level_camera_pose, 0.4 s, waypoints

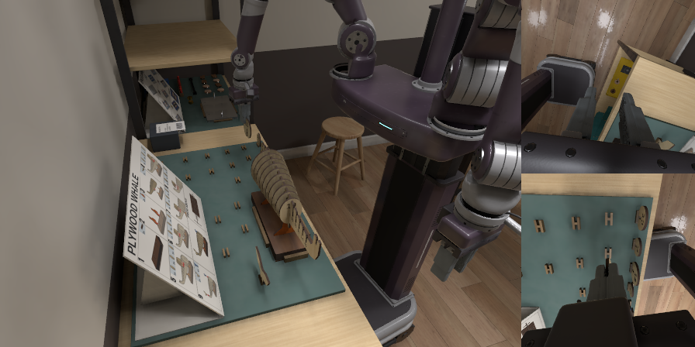R -63 540 1067, 0 100 1, 89 0 46, 4. L 330 479 365, -1 100 0, -90 -1 -44, 32. Base. Camera 708, -1 59 80, 100 1 0
R484635517500600501589500546004 L582620341499600500410499456032 B500500500

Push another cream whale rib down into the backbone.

R493616485501600501564499577000
